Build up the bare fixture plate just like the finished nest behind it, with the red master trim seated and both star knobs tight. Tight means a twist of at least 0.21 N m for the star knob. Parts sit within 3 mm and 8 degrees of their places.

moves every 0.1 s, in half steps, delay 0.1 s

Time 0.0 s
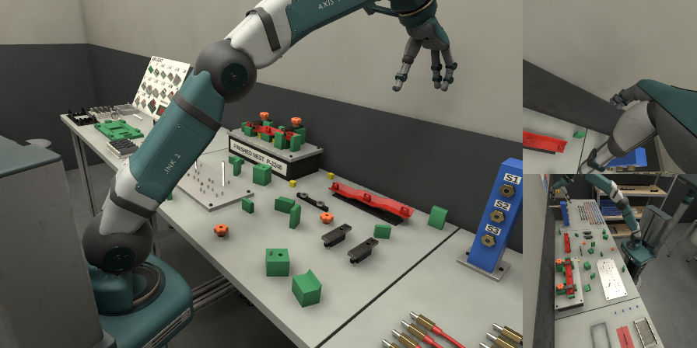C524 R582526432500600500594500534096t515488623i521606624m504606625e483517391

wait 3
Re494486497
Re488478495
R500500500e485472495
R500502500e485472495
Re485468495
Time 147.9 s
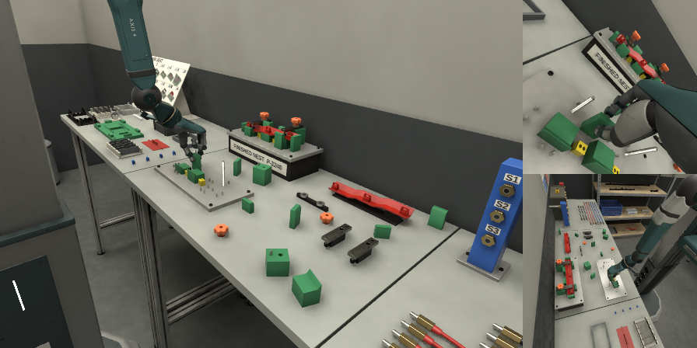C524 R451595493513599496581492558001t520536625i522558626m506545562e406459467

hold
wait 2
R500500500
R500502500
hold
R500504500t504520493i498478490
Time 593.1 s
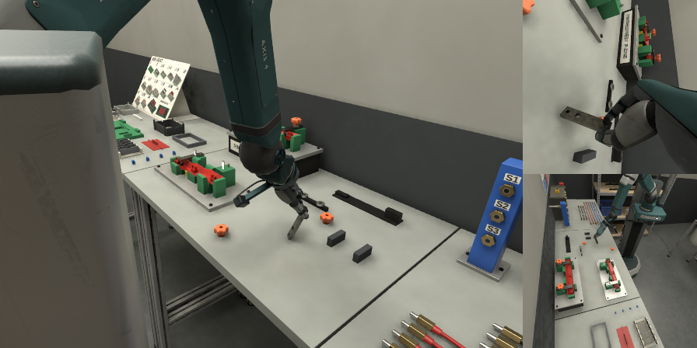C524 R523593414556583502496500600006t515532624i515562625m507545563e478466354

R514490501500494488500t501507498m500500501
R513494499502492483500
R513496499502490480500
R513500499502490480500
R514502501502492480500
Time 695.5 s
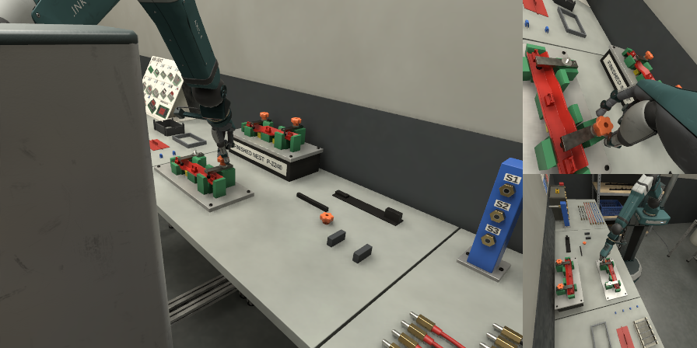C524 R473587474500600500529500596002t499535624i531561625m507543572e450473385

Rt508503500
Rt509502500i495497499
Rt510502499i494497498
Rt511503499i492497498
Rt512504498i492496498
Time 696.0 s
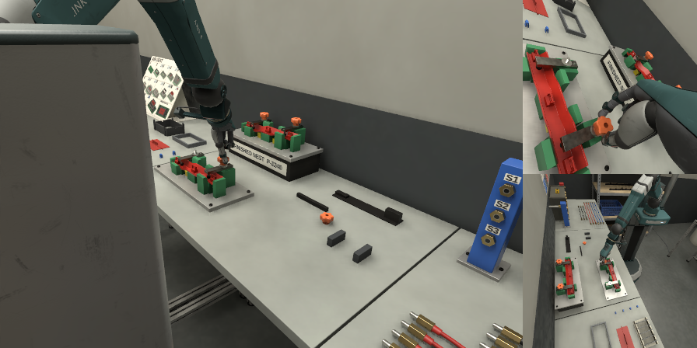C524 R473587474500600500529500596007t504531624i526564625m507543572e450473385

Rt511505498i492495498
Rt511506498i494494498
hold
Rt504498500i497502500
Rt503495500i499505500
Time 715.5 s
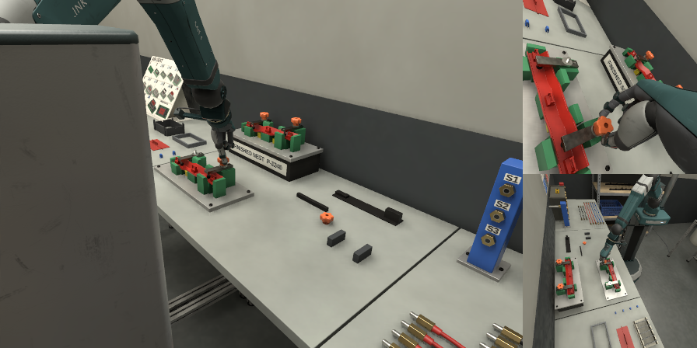C524 R473587474500600500529500596009t505530624i523565625m507543572e450473385

Rt512506498i494494498
hold
Rt507498500i498502500
Rt506495500i498505500
Rt503495500i499505500
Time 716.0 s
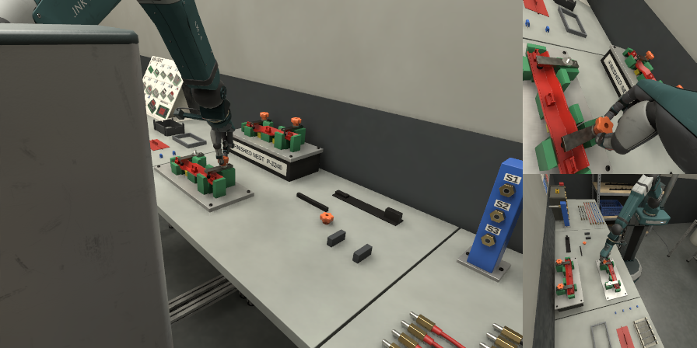C524 R473587474500600500529500596014t515526624i515568625m507543572e450473385

Rt495497500i505503500
Rt486502500i513498500
Rt482507500i517494500
Rt485509500i513491500
Rt494509500i505492500
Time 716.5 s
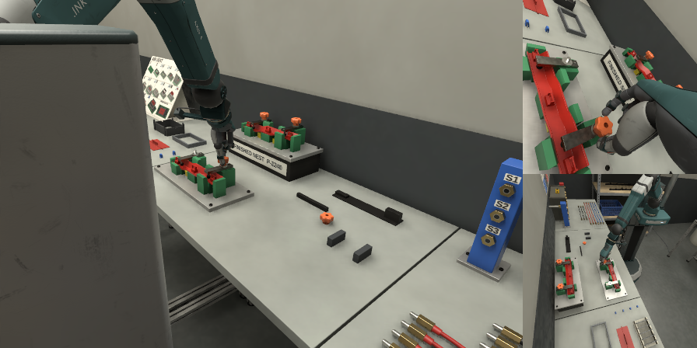C524 R473587474500600500529500596014t501526624i530568625m507543572e450473385

Rt502509500i498491499
Rt507510499i495491498
Rt508506500
Rt508505500i495494499
Rt509504499i494495498
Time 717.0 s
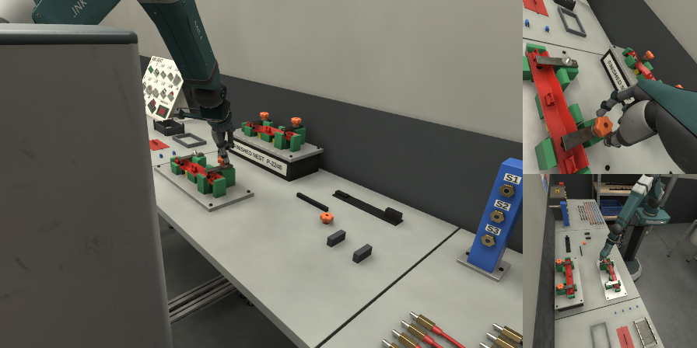C524 R473587474500600500529500596004t499533624i531562625m507543572e450473385

Rt510503499i492496498
Rt513503499i492496498
Rt514504499i491495498
Rt513505499i492495498
Rt511506498i493494498
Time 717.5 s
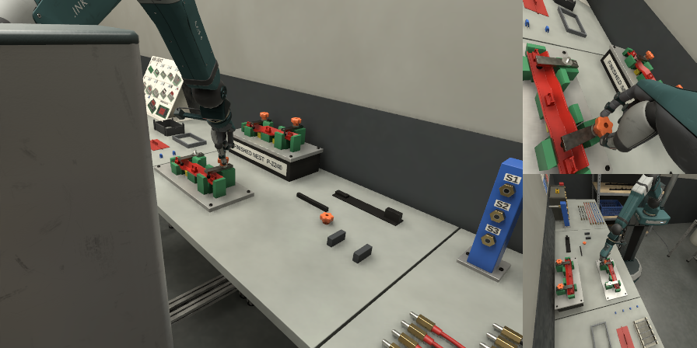C524 R473587474500600500529500596010t508529624i522566625m507543572e450473385

Rt510507498
Rt507506498i498494498
Rt506502499i499499499
Rt505496500i498504500
Rt504495500i498505500
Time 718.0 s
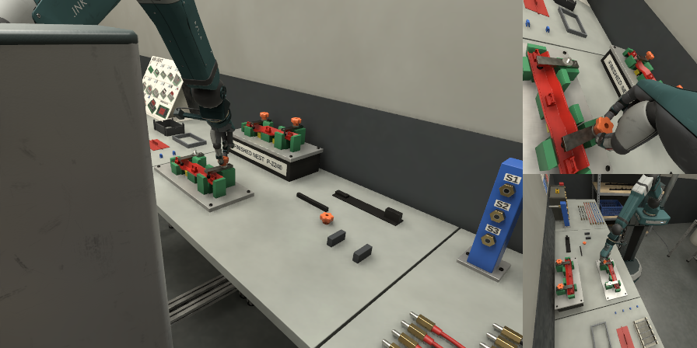C524 R473587474500600500529500596013t514527624i516568625m507543572e450473385

hold
Rt500498500i500502500
Rt499499500i501501500
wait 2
Rt499499500m499500502
Ri500499500
Rt499503500i500496500
Rm500500501
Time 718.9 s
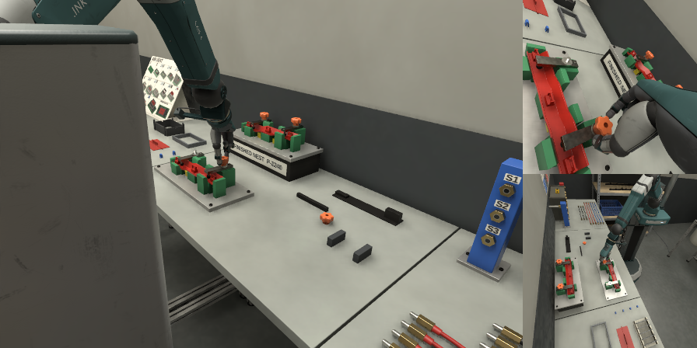C524 R473587474500600500529500596020t516522624i515572625m506543573e450473385

Ri500496500
Rt500503500i500496500
Ri500496500
Rt500503500i500501500
Ri500496499
Rt501514496i502484495m500500498
Rt502525491i504472490m500500497
Rt503529489i505469488m500500497
Rm500500497
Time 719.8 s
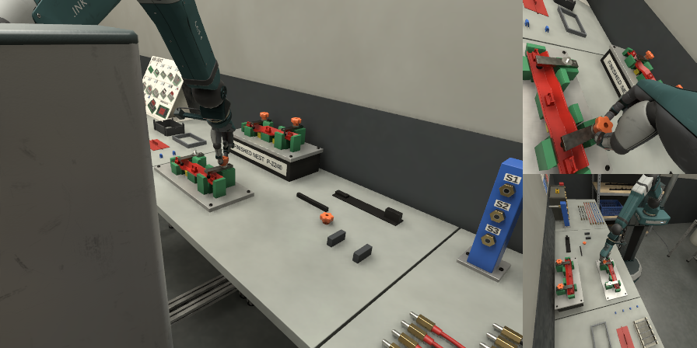C524 R473587474500600500529500596011t515528623i515566625m506543571e450473385

Rt504529489m500500497
Rm500500497
Rm500500497
hold
Rm500500497
hold
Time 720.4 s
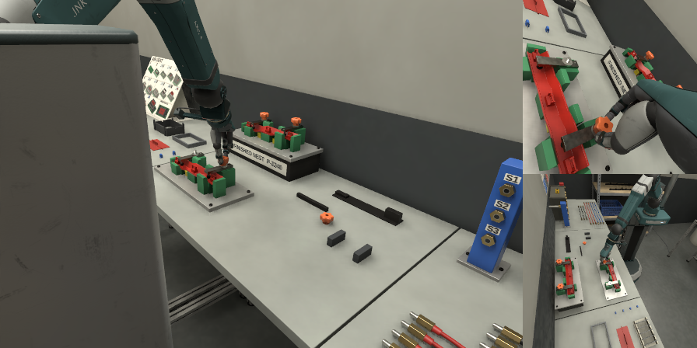C524 R473587474500600500529500596011t514529624i515566625m506543565e450473385

hold
Rm500501498
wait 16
R502500499
R503500498501504502500
hold
hold
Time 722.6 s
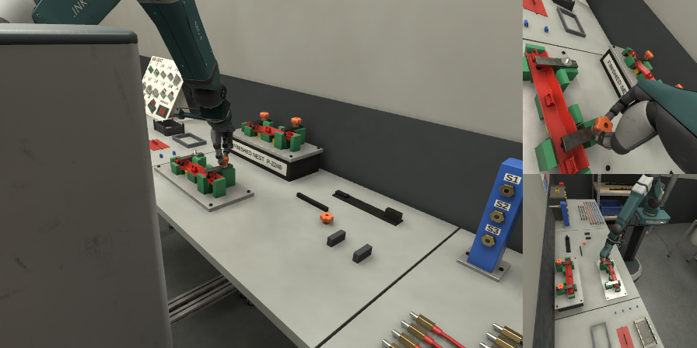C524 R473587474499600500530500595012t514529624i515566625m506544563e450473385

hold
Rt502516495i503483495
Rt500502500i500498500
Rt500498500i500502500
Rt500496500i500504500
Rt500490500i500509500m500500502
Rt500488500i499512500m500499506
Rt500491500i499507500m500499507
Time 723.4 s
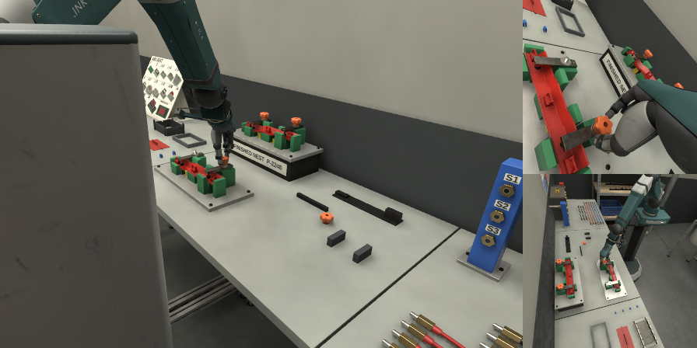C524 R473587474499600500530500595025t514519624i515576625m506544566e450473385

Rt501496500i500502500m500499507
Rm500500505
hold
Rm500501502
hold
Rm500500501
hold
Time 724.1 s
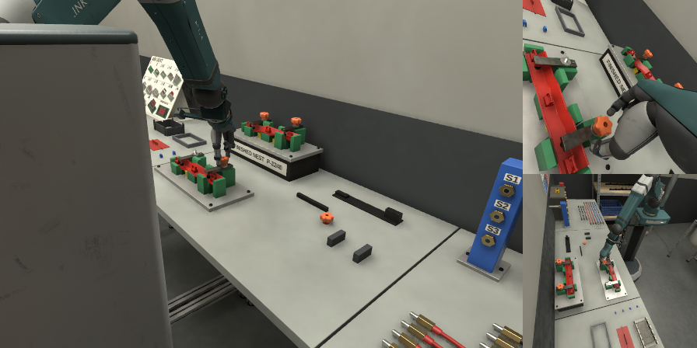C524 R473587474499600500530500595030t515515624i515578625m506543574e450473385

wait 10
R496500500498494497500
R496500500498492497500
hold
hold
R500500500500500500500t500505500i500495500
hold
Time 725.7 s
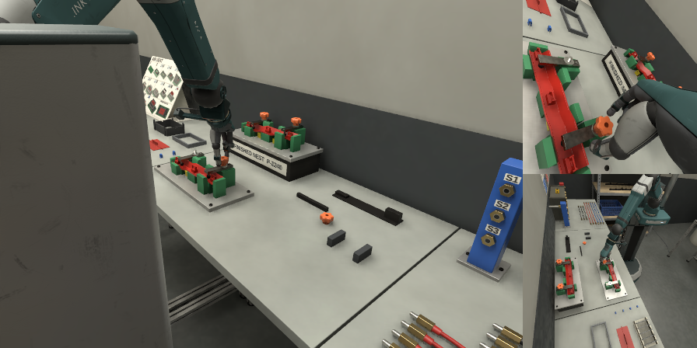C524 R473587474501600499527500596027t515517624i515576625m506543574e450473385

Ri500495500
Rt500504500i500495500
Ri500495500
Rt500503500i500495500
Rt500503500i500495500
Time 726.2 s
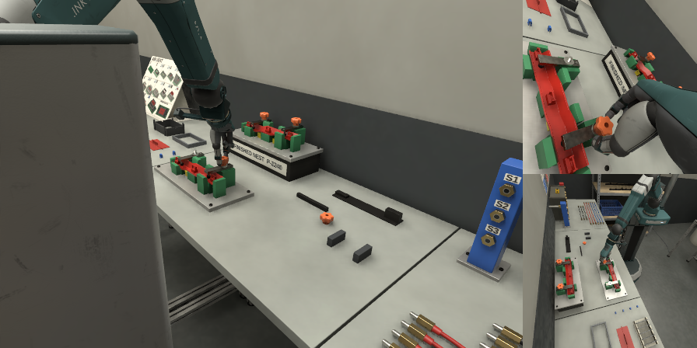C524 R473587474501600499527500596019t515522624i515569626m506543574e450473385

Rt500503500i500497500
Rt500504500i500500499
hold
Rt500504500
Ri500501500
Rt500501500i500502500
Rt500510497i501490498m500500499
Rt502521493i503478494m500500497
Rt502523492i503477493
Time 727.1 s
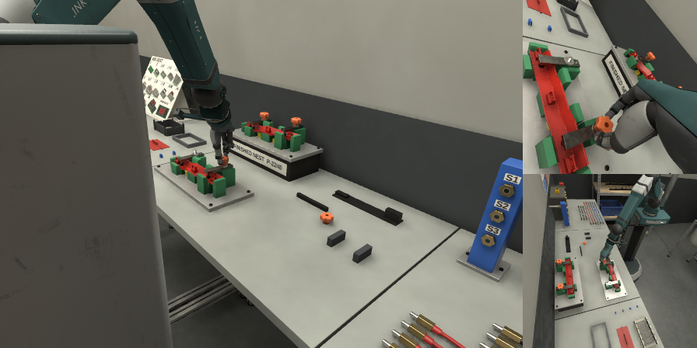C524 R473587474501600499527500596011t515529624i516567625m506543572e450473385

Rt502520494i503480494m500500497
Rt502521493i502479493m500500497
Rt502522493m500500497
Rt502523492i502478493m500500497
Rt503525491i504477492m500500497
Rt504528489i505474490m500500497
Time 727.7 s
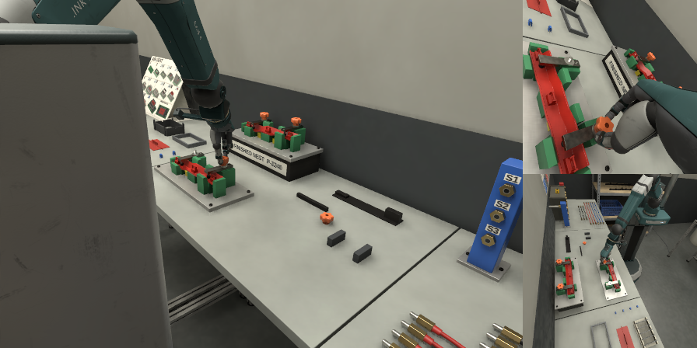C524 R473587474501600499527500596011t514529624i515567625m507544567e450473385

Rt504530488i505472489m500500497
Rm500500497
Rm500501498
Rt506528489i491476490m500501498
Ri489479491m500501499
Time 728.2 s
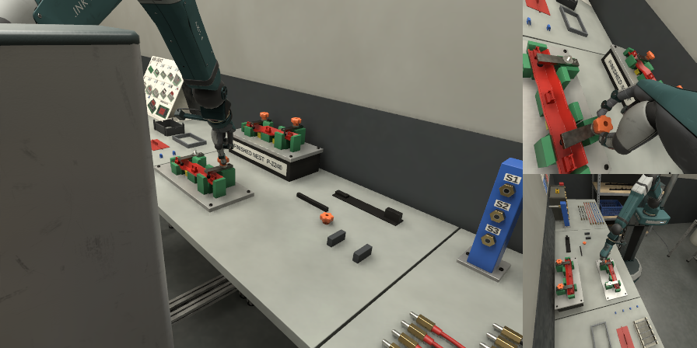C524 R473587474501600499527500596007t507531623i528563625m507544563e450473385

R500498500
Ri499473488
hold
R500498500
R496498500i487481492
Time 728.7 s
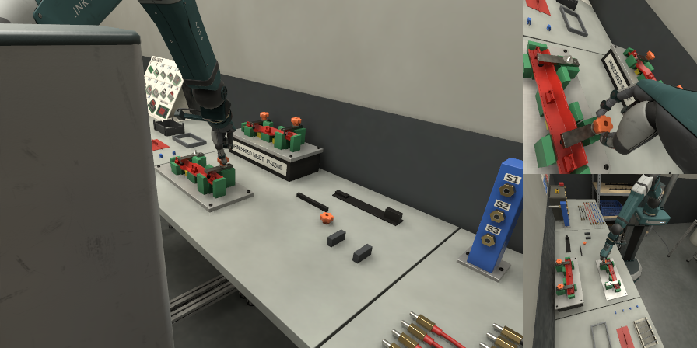C524 R473587474501600499527500596004t506533622i532560624m507545563e450473385

hold
hold
Ri499473488
hold
hold
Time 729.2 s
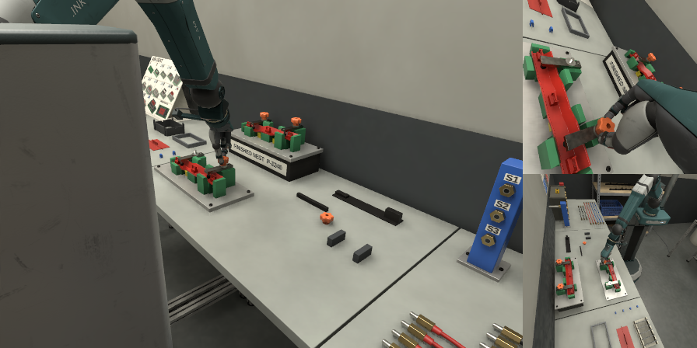C524 R472587474501600499527500596010t510530623i515567625m507545563e450473385

R503498498
hold
hold
R505500497
R507500496501504502500
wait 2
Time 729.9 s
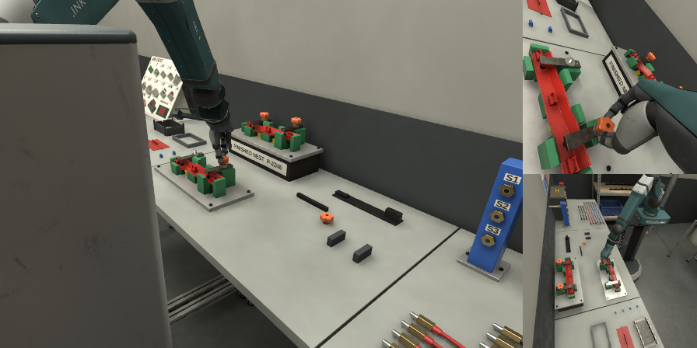C524 R472587474500600500528500596010t511530623i516567625m507545563e450473385

hold
Rt504515496i502485496
Rt500499500i500499500
Rt500498500i500502500
Rt500496500i499504500
R503500498t501487500i499510500m500499503
Rt503486500i499512499m500500506
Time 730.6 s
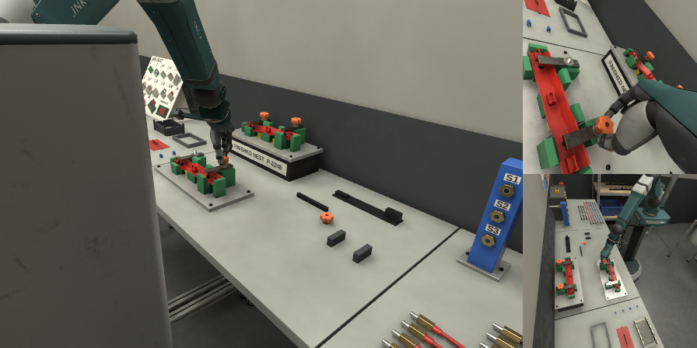C524 R473587474500600500528500596018t511525624i516573626m507544563e450473385

Rt503490501i499508500m500500506
Rt503497501i499501500m500500506
Rm500499505
Ri500497500m500499504
Rm500500503
